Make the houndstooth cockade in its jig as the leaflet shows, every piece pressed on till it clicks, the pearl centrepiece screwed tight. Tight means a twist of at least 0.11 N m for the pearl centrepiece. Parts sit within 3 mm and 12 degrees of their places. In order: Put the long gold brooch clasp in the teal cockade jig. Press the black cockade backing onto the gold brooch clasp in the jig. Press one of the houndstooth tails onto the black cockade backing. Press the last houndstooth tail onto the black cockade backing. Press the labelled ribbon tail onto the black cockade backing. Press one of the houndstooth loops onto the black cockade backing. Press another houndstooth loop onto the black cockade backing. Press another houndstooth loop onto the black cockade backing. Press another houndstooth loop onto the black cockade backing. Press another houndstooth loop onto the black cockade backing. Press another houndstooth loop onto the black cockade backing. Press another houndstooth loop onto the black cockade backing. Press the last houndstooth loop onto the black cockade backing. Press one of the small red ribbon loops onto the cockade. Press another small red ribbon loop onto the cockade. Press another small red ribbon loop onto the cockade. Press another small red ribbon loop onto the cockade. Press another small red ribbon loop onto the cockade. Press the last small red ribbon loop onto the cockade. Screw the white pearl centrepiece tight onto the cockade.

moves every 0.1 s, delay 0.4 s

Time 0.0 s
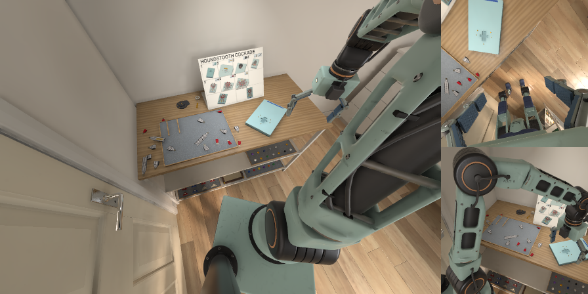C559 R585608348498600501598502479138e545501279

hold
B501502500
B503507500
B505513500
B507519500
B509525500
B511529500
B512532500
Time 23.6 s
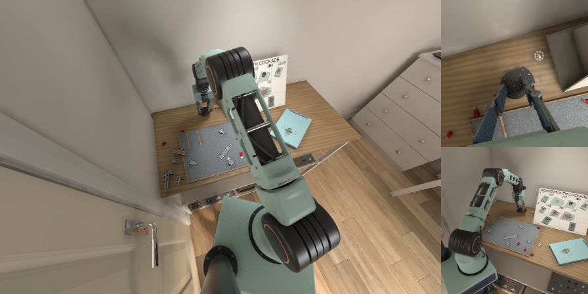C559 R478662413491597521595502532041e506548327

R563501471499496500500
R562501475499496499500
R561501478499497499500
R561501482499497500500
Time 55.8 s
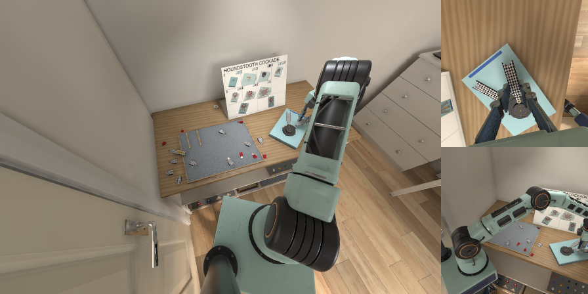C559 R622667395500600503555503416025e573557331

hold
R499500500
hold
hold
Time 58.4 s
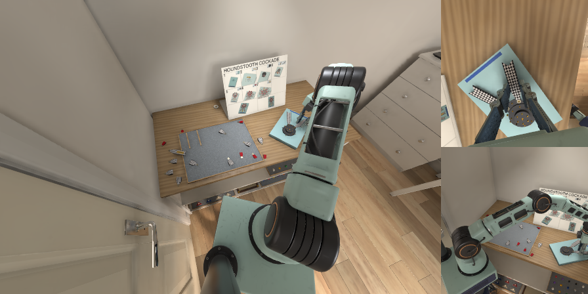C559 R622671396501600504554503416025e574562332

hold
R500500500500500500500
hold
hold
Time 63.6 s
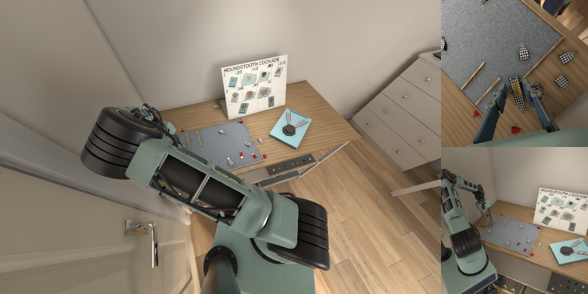C559 R446671347525597505477511403040e462551282

hold
R500500500500500500460
hold
hold
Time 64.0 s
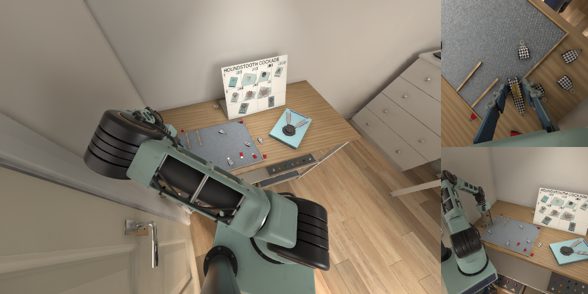C559 R446675347525597506477512403040e461553283

hold
hold
hold
R500497500
R500492500
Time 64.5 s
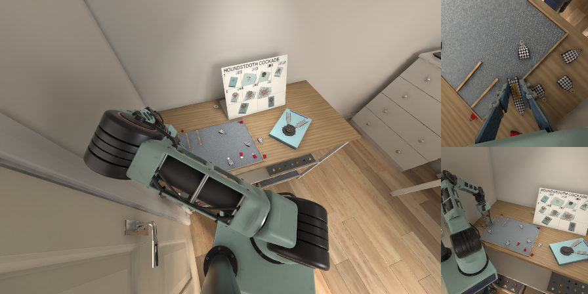C559 R446675347525597506477512403026e461553283

R500487500
R500484500
R500488500
hold
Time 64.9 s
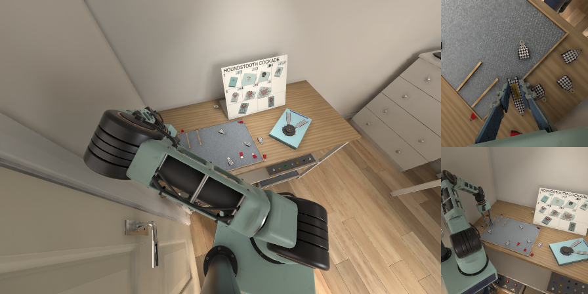C559 R446674347525597506477512403025e461553282

R499499500
hold
hold
hold
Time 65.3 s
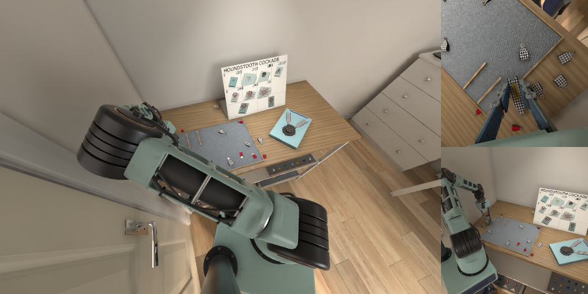C559 R446669347525597506477512403025e462549281

R502497501
R505492502500499500500
R514485505500497500500
R525481509499495500500
R540484515498493501500
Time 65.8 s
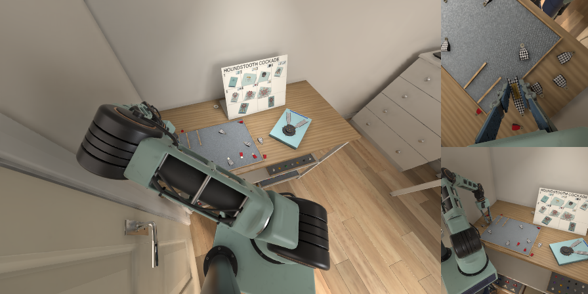C559 R446668347525597506477512403025e462549281

R552490519498490501500
R559495521498488501500
R562497520498488500500e524483520
R562499521498488500500e526486523
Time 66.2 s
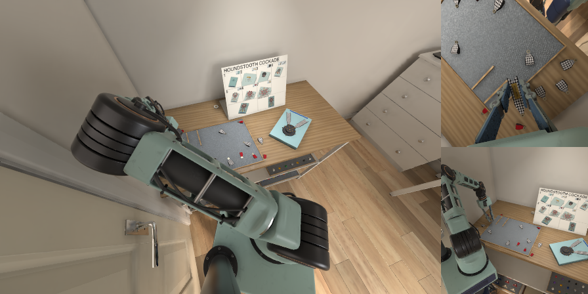C559 R453662349524597507481511402025e466543282

R564500523498488501500e530488527
R565501524498488501500e534490529
R564501524498488501500e536492529
R564499525499487501500
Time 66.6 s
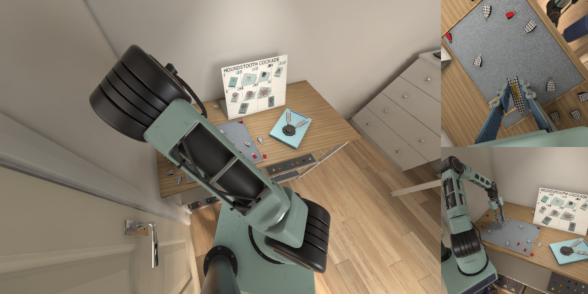C559 R477660358521597507498508400025e476534290

R564499525499487501500
R562499524499488501500
R563500522499488500500
R562501521499487500500
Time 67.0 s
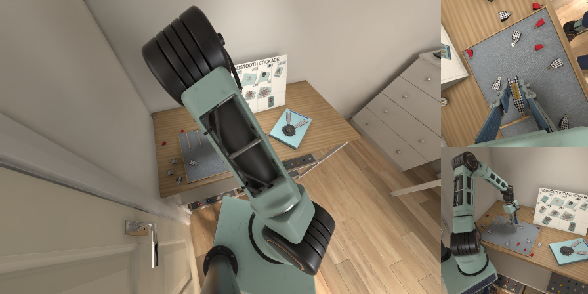C559 R506660369518598508516505401025e491529303

R563501522499487501500
R564500522499487501500
R563499521500488501500
R565499522500488501500
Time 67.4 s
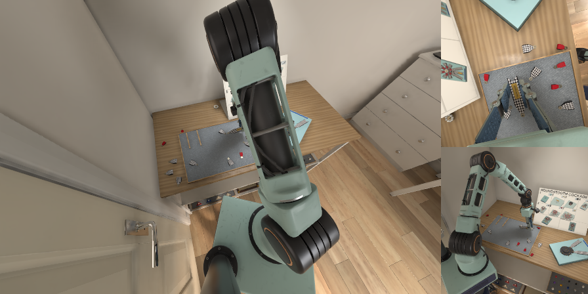C559 R534660379515598509535503406025e510529315

R564499524500488501500
R563501524500487500500
R562502523500487500500
R564502523500487500500
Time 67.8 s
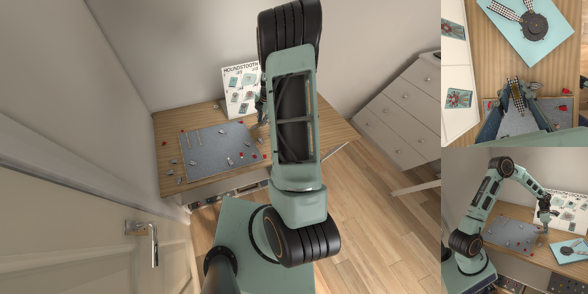C559 R563660389512599509552502415025e530532323

R565503522500488501500
R558505520501489501500
R551507517501490500500
R535513513501493499500
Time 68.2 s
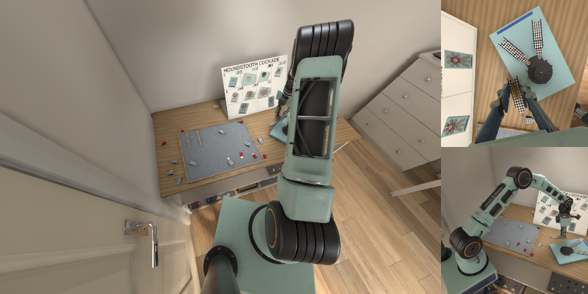C559 R590660400509599510568501427025e551541329

R520518509501496499500
R508516506
R503510503
R501505501501500500500
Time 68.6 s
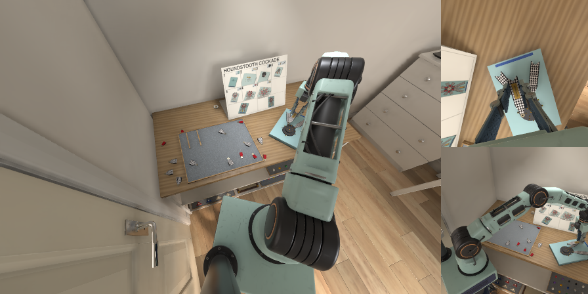C559 R616662409505599510579502439025e570559332

hold
hold
hold
R499500500
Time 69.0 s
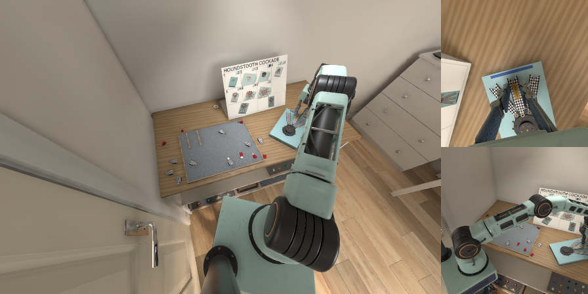C559 R622668411505599511582502442025e575569333

R499500499
R499502499
R500505500
R500507500
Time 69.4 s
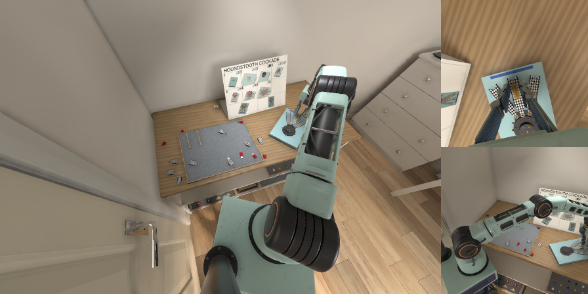C559 R622669411505599512582502442025e575569333

R500508500
R500506500
R500503500
R500502500
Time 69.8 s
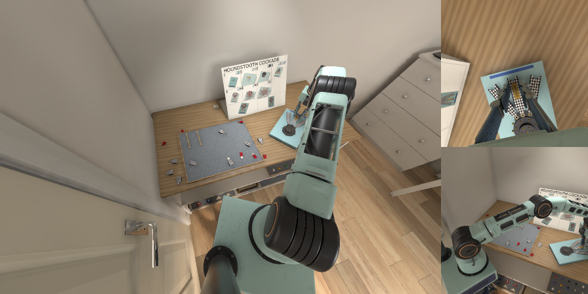C559 R622670411505599511582502442025e575569333

R500501500
R500498500
R500494500
R500494500
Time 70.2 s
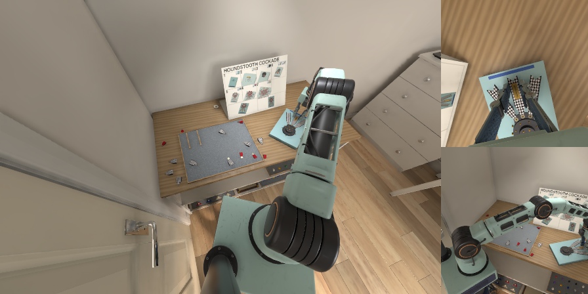C559 R622672411505599512582502442025e575570334

R500497500
hold
hold
R500500499501500500500
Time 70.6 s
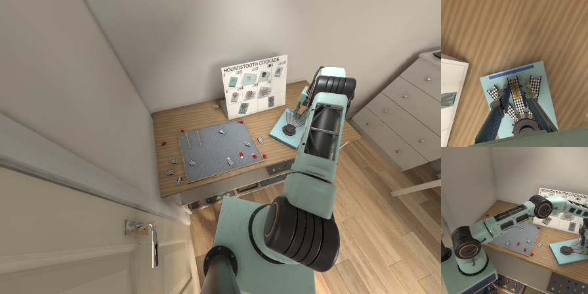C559 R622671411505599512582502442025e575569334

R499500499502500500500
R499500499
R500500500501500500514
R500501500500500500507
hold
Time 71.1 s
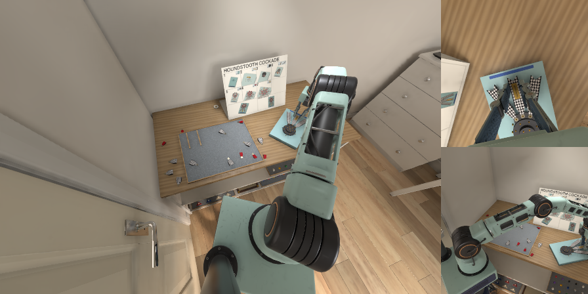C559 R622671411505599512582503442025e575568333

hold
hold
hold
R500497500
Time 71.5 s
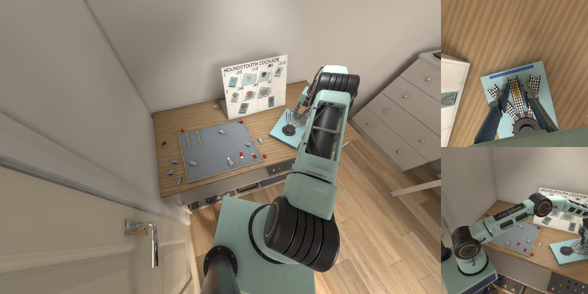C559 R622671411506599514582503442032e575567333

R500492500
R499484499500499500505
R496478497500498500508
R486478492499494500500
R474484484498490500500
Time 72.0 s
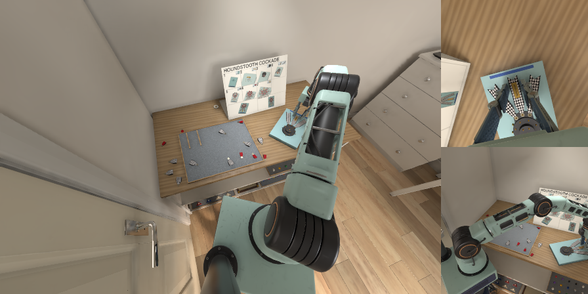C559 R622670411506599514582503442032e575567333

R461493476497484499500
R450498469496480499500
R444500465495478500500
R442500465494476501500
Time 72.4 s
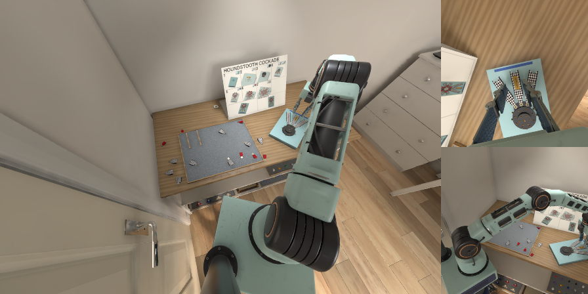C559 R618661408505599514585503448040e573558331

R442501465494476501500
R441501466495476501500
R444502468496478502500
R447506470496479502500
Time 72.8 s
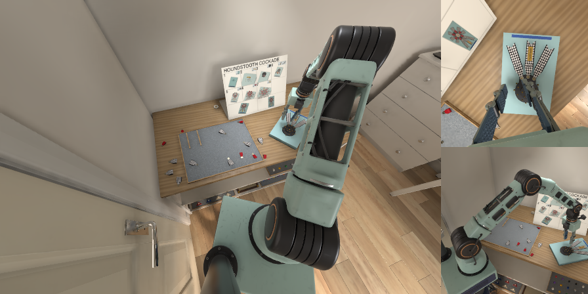C559 R596660395503600510597500476040e563540326

R460514476496483501500
R472520482497488501500
R484522489498493501500
R494518495
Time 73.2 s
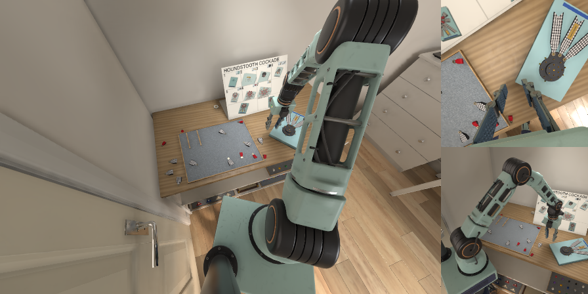C559 R570661380499600504599501512040e554528319

R498511499
R499506500
R500502500500500501500
hold
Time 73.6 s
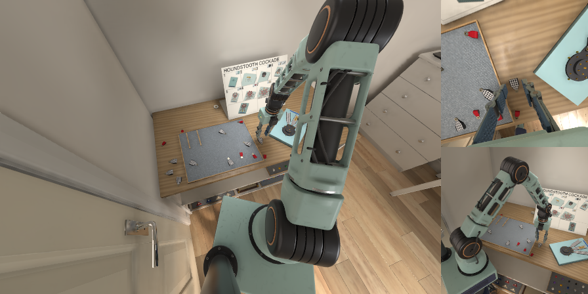C559 R559668374498600501596502528040e550528320

hold
hold
R501501500
R502503499
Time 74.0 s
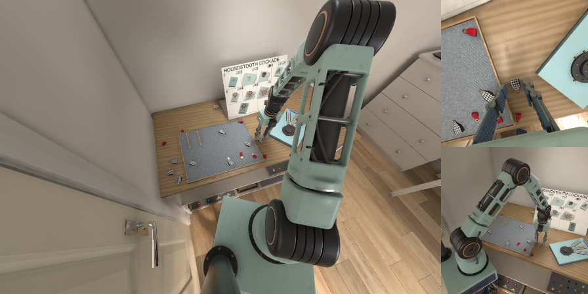C559 R559672373497600500596503528040e551530322

R501508499500501500500
R501511499
R501512500
R501509501
R500505501
